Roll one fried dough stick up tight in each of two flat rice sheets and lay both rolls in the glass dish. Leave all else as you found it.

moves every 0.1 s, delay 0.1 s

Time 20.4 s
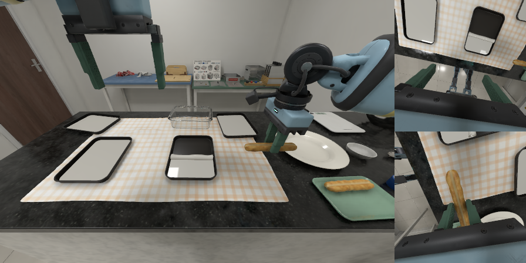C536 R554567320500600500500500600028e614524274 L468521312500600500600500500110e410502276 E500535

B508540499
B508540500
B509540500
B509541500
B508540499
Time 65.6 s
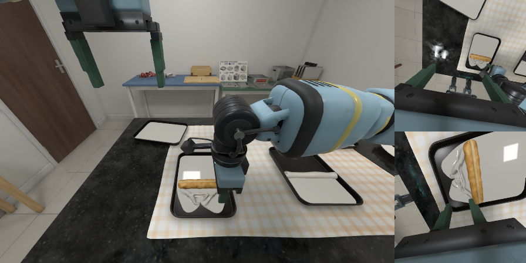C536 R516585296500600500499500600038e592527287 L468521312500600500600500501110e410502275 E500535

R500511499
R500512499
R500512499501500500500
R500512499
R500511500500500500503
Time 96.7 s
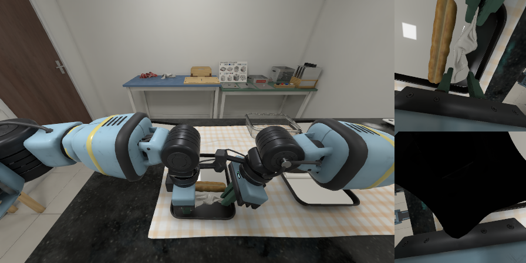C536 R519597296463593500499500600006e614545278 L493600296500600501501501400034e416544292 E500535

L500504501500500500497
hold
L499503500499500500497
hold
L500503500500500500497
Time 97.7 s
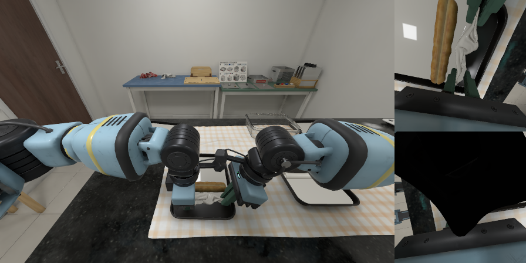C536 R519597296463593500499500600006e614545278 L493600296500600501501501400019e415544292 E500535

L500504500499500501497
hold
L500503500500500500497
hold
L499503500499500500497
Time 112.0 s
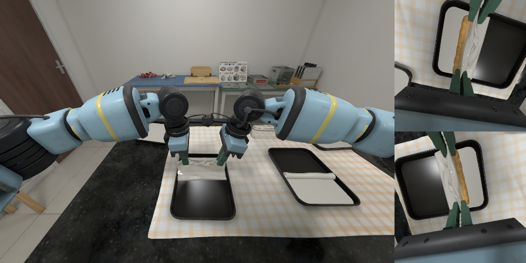C536 R519588325474597500499500600006e599539287 L490589325511599500501500400004e415543292 E500535

R500499505 L501500506
R500500506 L501500507501500500500
R500501508 L500500507
R500501509 L499499507
R499500508 L500500508
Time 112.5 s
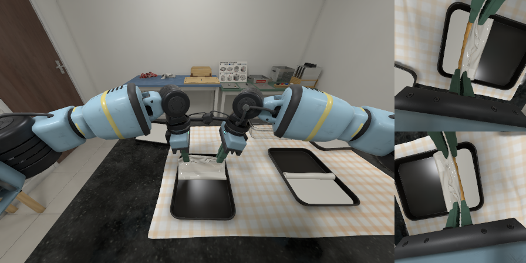C536 R519588328474597500499499600006e598539287 L490589329511599501501501400004e417542292 E500535

R499500508 L500500508
R499500508 L500501508
R499501508 L500501508
R499502508 L500503508
R499504508 L500504507
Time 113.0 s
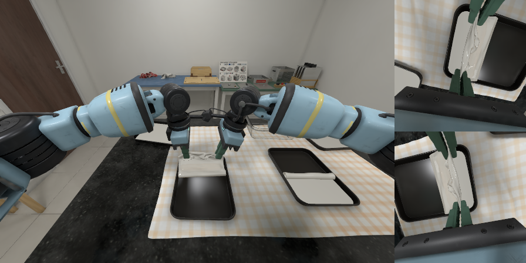C536 R518588332474597500499500600006e595540289 L490589333511599501501501400004e419543293 E500535

R500506507 L499506506
R500507505 L499506505
R500506503 L500506503
R501505502 L500506502
R501505501 L499506501
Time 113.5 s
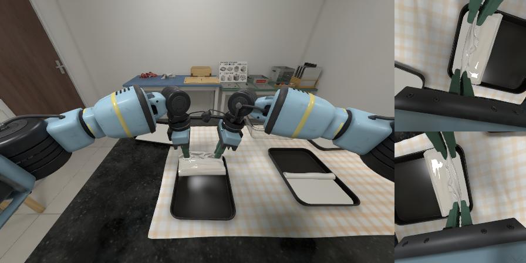C536 R518591335474597500499499600006e594541289 L490592336511599501501501400004e420544293 E500535

R500506501 L500506500
R500506500 L500506500
R500505500 L499506500
R501504500 L499505500
R500505500 L500504500
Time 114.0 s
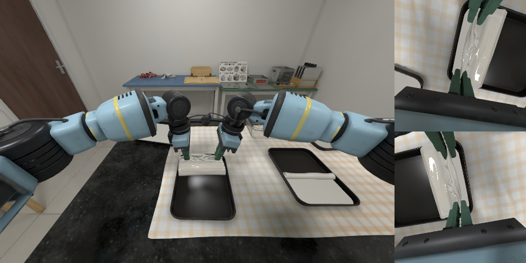C536 R518594336474597500499499600006e594543290 L490595336511599501501501400004e420546293 E500535

R500505499 L501504500
R500505499 L501504500
R500504500 L500504500
R500504500 L499504500
L499503500
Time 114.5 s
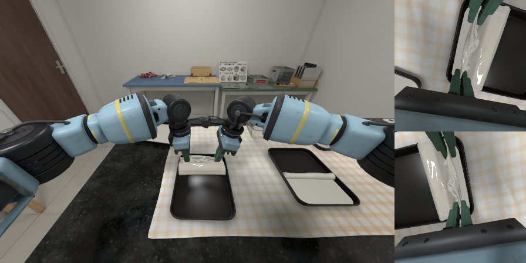C536 R518597336474597500499499600006e594544290 L490597336511599501501501400004e420547293 E500535

hold
R500500500
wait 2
R500500499 L500501499
R501501499 L501501498
R501501498 L501502497
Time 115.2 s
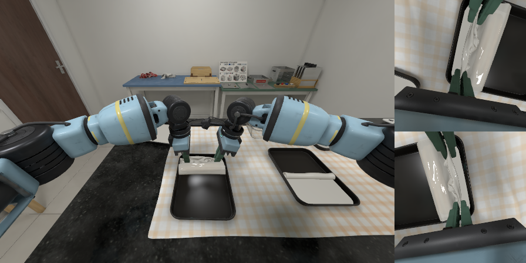C536 R518598335474597500499499600006e594545290 L490598336511599501501501400004e420548293 E500535

R501500498499500500500 L500502497
R500500497 L500502497
R500500497 L500501496499500501500
R500500497 L500500495
R500500497 L500500495e497496499
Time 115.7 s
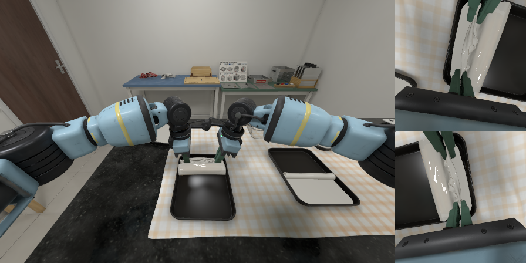C536 R519598334474597500499500600006e595545289 L490599334510599500501500400004e419548293 E500535

R500500497 L500501496
R500500497 L500501496
R500500497 L500501496
R500500497 L500500496
R500500497 L501500497
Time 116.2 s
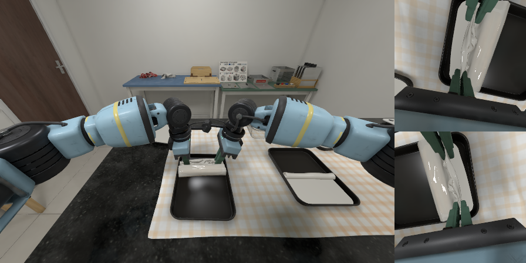C536 R518598332474597500499500600006e596545289 L490599332510599500501500400004e418547293 E500535

R500500498 L501500498
R500500499
L500501499
hold
hold
R500500501500500500514 L500499501500500499507
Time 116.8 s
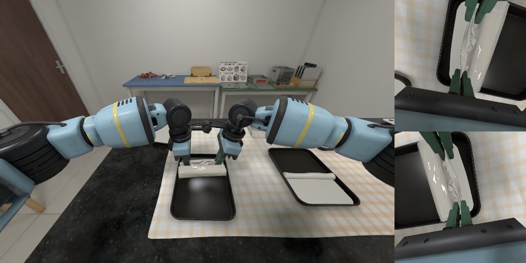C536 R519598332474597500499500600006e596545289 L491599331510599500501500400004e418547293 E500535

R500499502500500500512 L499497503500500499514
R499499502 L499497504
R499499503500500500503 L499498504
R500498503 L500498503
R500497503 L501496502
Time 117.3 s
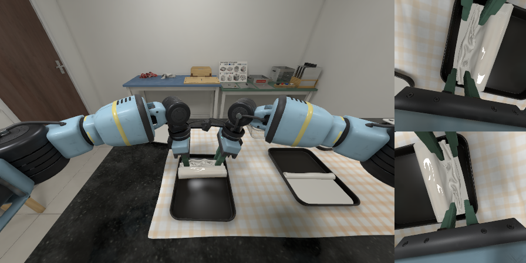C536 R518597333474597500499500600020e595545289 L490598332511599500501500400018e418547293 E500535

R500495502 L501494502
R500493501 L501492501500500500505
R500491500500500501500 L501489500
R499490499500500502500 L501488499501500499497
R499490498 L501490498501500498500
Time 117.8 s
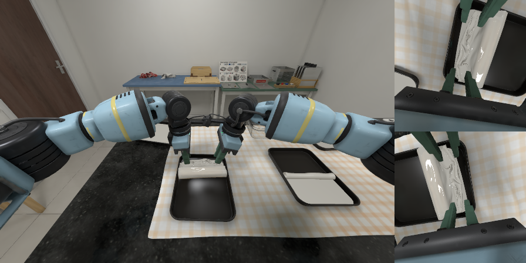C536 R518594333473596500499500600020e595543289 L491593333511599500501500400023e419545293 E500535

R499491497500500501497 L500491497500500498491
R499492497500500502508 L501493497
R498494496500500502497 L502495496500500499500
R498496495500500502500 L503496494500500498500
R498498493500500503500 L501497493500500498500
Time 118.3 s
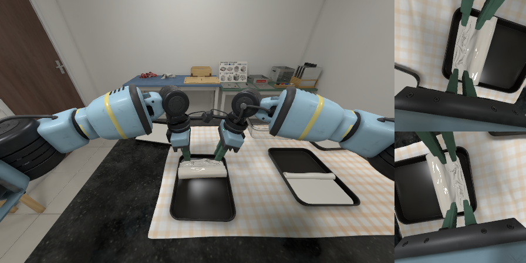C536 R517589332470596500499500600015e596542288 L491589331514599501501501400011e417544293 E500535

R498498491500500503497 L501498492500500498500
R498498490500500502500 L501499491500500498500
R497498490500500502500e505497497 L501499490500500498500
R496499490500500503500 L501499490499500498500
R497500491 L501499491499500498500
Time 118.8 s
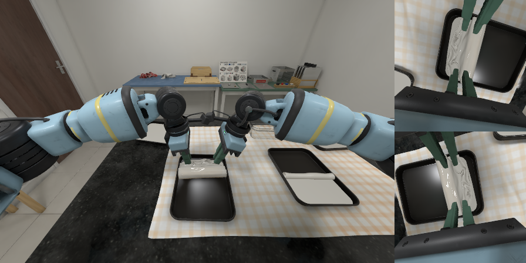C536 R516589327466594500499500600011e600543287 L492589326518598501501501400011e414545292 E500535

R498502492500500502500 L501502491
R498501492 L502502491500500499500
R498502491 L502503491500500499500
R498503491499500501500 L502503492500500499500
R499503492 L501504492500500499500
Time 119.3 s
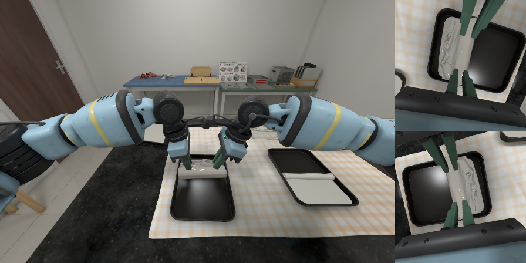C536 R515590322463593500499499600011e602543286 L493590322520598501501500400011e412546291 E500535

R500502496
L500501499
hold
hold
R500500501 L500500502
R499500504 L500500504
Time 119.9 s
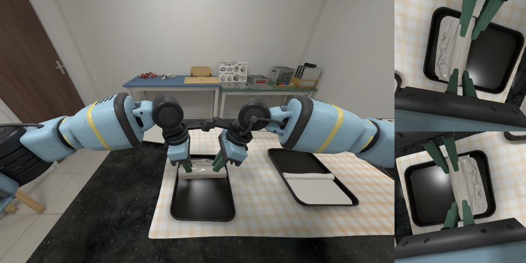C536 R515591321463593500499500600011e603544285 L493591320521598501501500400011e411547291 E500535

R499501506 L500500505
R499501506 L500501505
R500501506 L500502505
R501502506 L500502505
R501503506 L500503504
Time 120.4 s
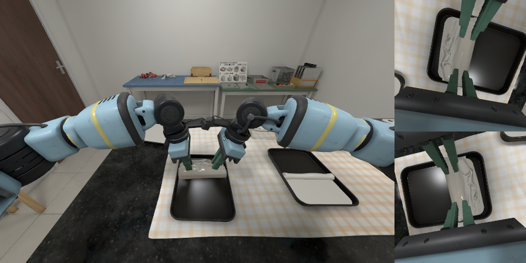C536 R514591324463593499499500600011e602545286 L493592323521598500501500400011e412547291 E500535

R500503504501500500500 L500504503
R500504503 L500504502
R500505502 L500503502
L500502501
hold
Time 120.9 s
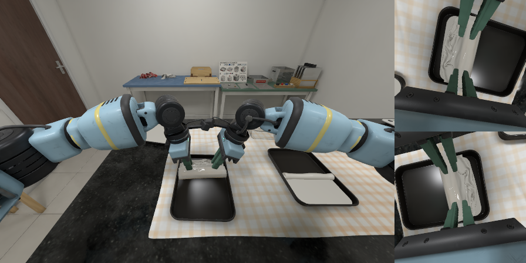C536 R515593326463593500499500600011e601546287 L493593324521598500501500400011e412548292 E500535

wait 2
R500501500 L500500500
L500501500
R500501500
R499501500 L500501500
R499501499 L501501499
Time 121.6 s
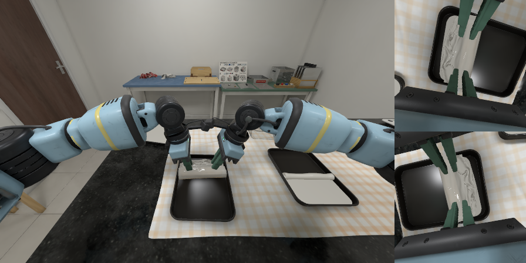C536 R515594326463593500499499600011e601546287 L493594324521598500501500400011e412548292 E500535

R500502498 L501502498
R500502498
R500501497 L500501498
R500501497 L500501498
R500502497 L500501498
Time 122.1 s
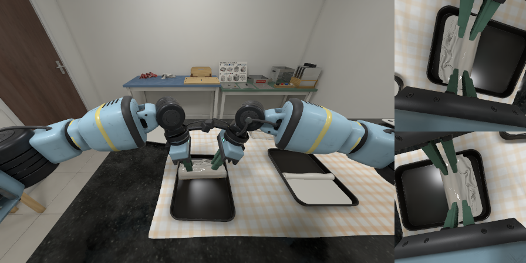C536 R514594325463593500499499600011e601546286 L493594323521598501501500400011e412549292 E500535

R500502497 L500501498
R500501497 L500501498
R500501498 L500501498
R500501498 L500501497
R500502497
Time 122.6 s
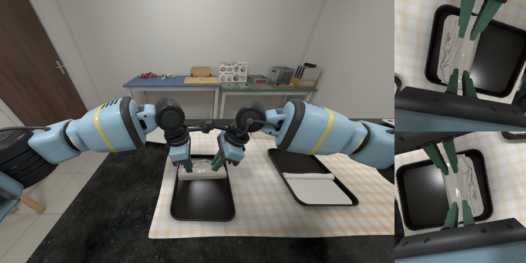C536 R514594324463593500499499600011e602546286 L493594322521598501501500400011e412549291 E500535

R501501497 L500501498
R501501497 L500501498
R500501497 L500501498
R500501497 L500501497
R500501497 L500501497
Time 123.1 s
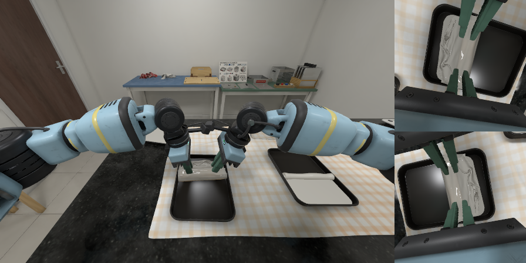C536 R514594322463593500499499600011e602546286 L493594321521598501501500400011e411549291 E500535

L500501498
R500501498 L500501498
R500501497 L501501498
R500501497 L501501497
R500501498 L500501497
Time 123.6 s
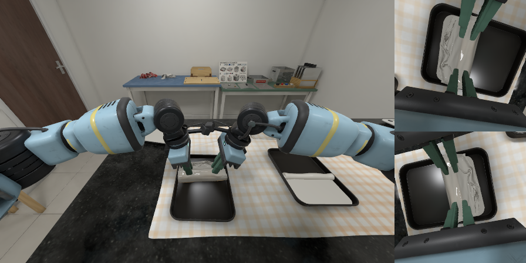C536 R514594321463593500499499600011e603546286 L493594320521598501501500400011e411549291 E500535

R500501498 L500501498
R500501497 L500501498
R500501497 L500501497
R500501498
R500501498 L500501498
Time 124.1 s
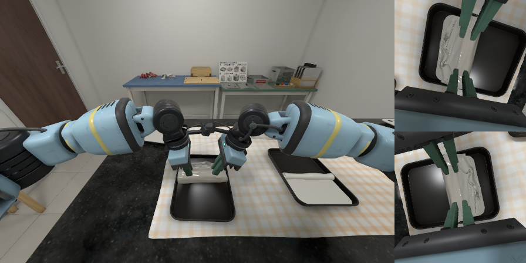C536 R514594320463593500499499600011e604546285 L493594319521598501501500400011e410549291 E500535

R500501497 L500501498
R500501497 L500501498
hold
L500501499
hold
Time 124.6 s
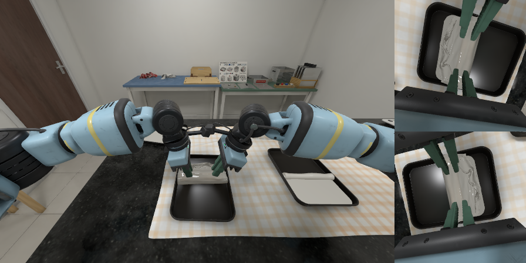C536 R514594319463593500499499600011e604546285 L493594318521598501501500400011e410549291 E500535

hold
R500498500 L500499500
R501496500500500500535 L500497500500500500535
R501495501 L500495500
R500495501 L500495500
R500496500498500499500 L500496500498500501500
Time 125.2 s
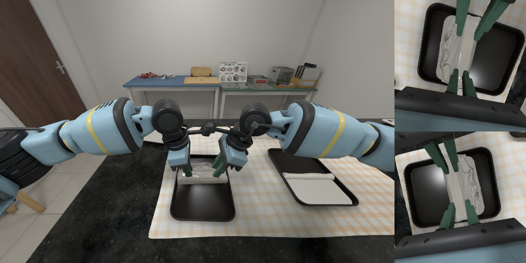C536 R515592319463593500499499600031e604545285 L493593318521598501501500400011e410548291 E500535

R501498499496500498500 L498498500496500502500
R503500499495499498500 L498499500496501502500
R503501499495499497500 L498499500495501502500
R503501499495500497500 L498499500495500502500
R502500498495500497500 L497500499496500502500
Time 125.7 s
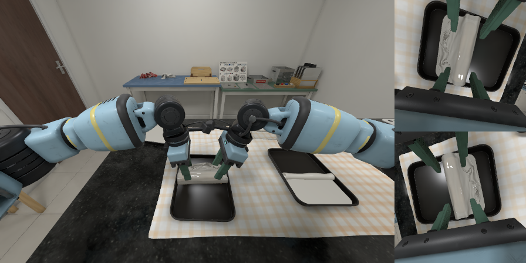C536 R516592318466594494498506600046e602545286 L493592318518598494501494400046e412548292 E500535

R502501499495500497500 L497500499496500503500
R502500500496500497500 L498500500495500503500
R503500500496500497500 L498500500495500502500
R503500500496499497500 L498500500496500502500
R502502500497499498500 L499502499
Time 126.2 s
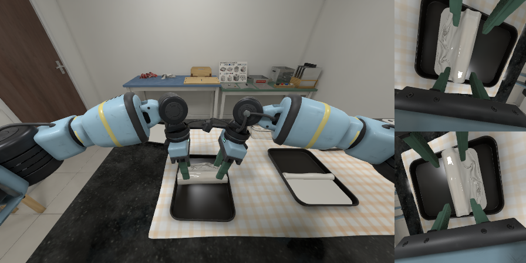C536 R517592318471595486499515599046e599544287 L491592317514598486501485401046e415548292 E500535

R501505499 L500505499
R501507499 L500507499
R501507499 L500507499
R500506499 L500507499
R500505499 L500506499
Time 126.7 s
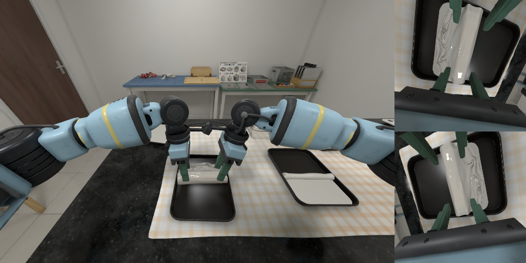C536 R518594317473595483499517598046e598545288 L491594317513598484501484401046e415549292 E500535

R500505498 L499505499
R501505498 L499505499
R500506499 L500505499
R499506499 L500505499
R499504499
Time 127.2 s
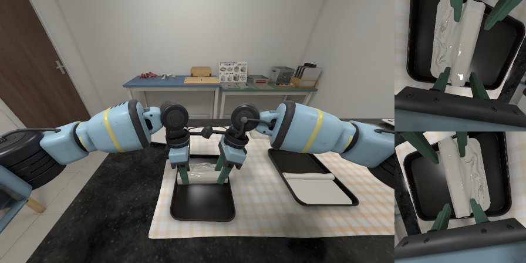C536 R518597317473595483499518598046e599547288 L491597316512598484501484401046e415551292 E500535

L500501500499500500500
hold
hold
R500500500500500500497 L500500500500500500497
R500500500500500500496 L500500500500500500496
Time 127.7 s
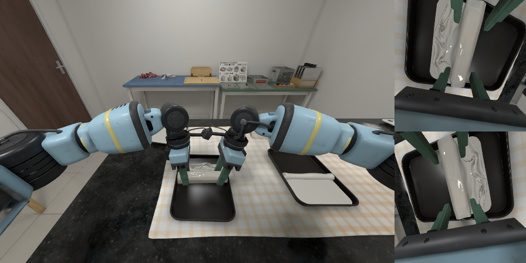C536 R518598317473595483499517598046e599547288 L491598316512598483501483402046e415551292 E500535

L500500500500500500497
R500500500500500500497
L500500500500500500497
R500500500500500500497
hold
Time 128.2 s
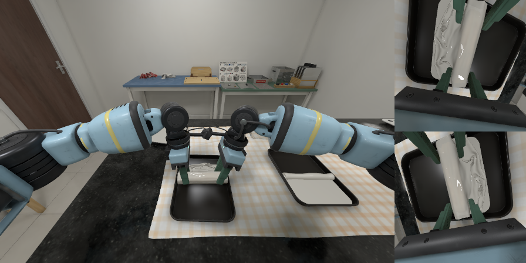C536 R518598317473595483499517598038e599547288 L491598316512598483501483402039e415551292 E500535

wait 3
R500499499503500500500 L500500500504500500500
R500498498506500501500 L500499499507500500500
R500498497508500501500 L500498499508500500500
R500499498508500500500 L500498499508500500500
R500499498508500500500 L500499499509500500500
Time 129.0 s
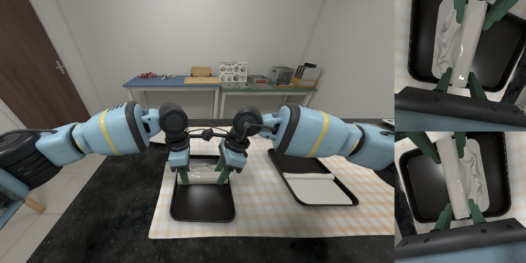C536 R518598316472596490499510600038e601547286 L491598316512599491501491400039e413550292 E500535

R500498498509500500500 L500499499509500500500
R500498498510500500500 L500499499510500500500
R500498498511500500500 L500498498511500500500e493492498
R500498498511500500500e509494495 L500498498512500500500
R501497498512500500500 L500498498512500500500
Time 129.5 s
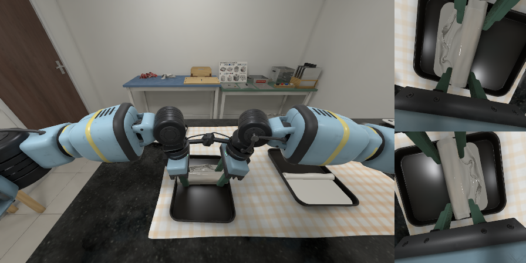C536 R518596315472596508499491600038e605545284 L491597315512599509500509400039e410548291 E500535

R500497499513500500500 L500497498512499500500
R500498499513500500500 L500497498513499500500
R500498499513500500500 L501497498514500500500
R500498498513500500500 L501498497513500500500
R500498498513500500500 L501498497513500500500
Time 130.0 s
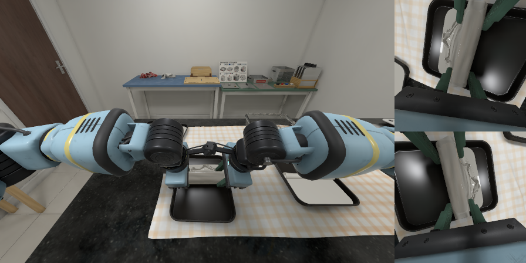C536 R518595314472591531499468595039e608542282 L491595314512594533501533406039e407545290 E500535

R500498498513500500500 L501498497513500500500
R500499498513500500500 L500499497513500500500
R499499498513500501500 L500500498513500500500
R499499498512500501500e500502500 L500501498512501500500
R499499498511500500500 L500500497511501500500e504499501
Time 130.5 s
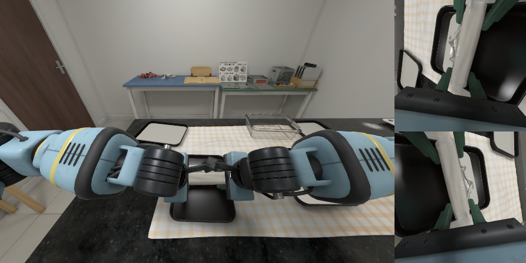C536 R518594313472580552499445584039e610544281 L491594313512582555501556417039e408545290 E500535

R499499498510500500500 L500500497510500501500
R500499499510500500500 L500500498509500500500
R501500500509500500500 L500501498508500500500
R501500499508500500500 L500501498508500500500
R501501499508501500500 L500501499508500501500
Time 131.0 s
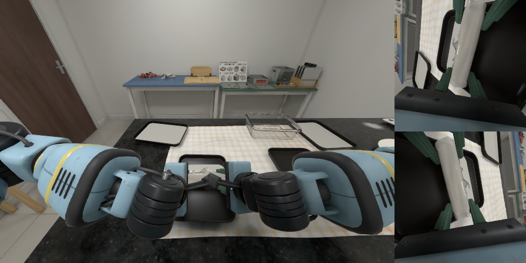C536 R518594312472569566499430572038e609546282 L491594312512571570501570429038e410545290 E500535

R500501499507501501500 L500501499507500501500
R500500500505500501500 L500500499504500500500
R500500500502500500500
hold
L500500500
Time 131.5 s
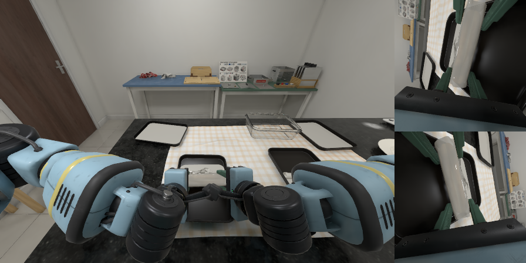C536 R518594312472562573500423564038e609549282 L491594311512563576501577436038e412546291 E500535

R500499500499500500500
R500499501496500500500 L500500500497500500500
R500500501494500500500 L500499500493500500500
R500500500492500500500 L500499500492500500500
R500499500492500500500 L501499500492501500500
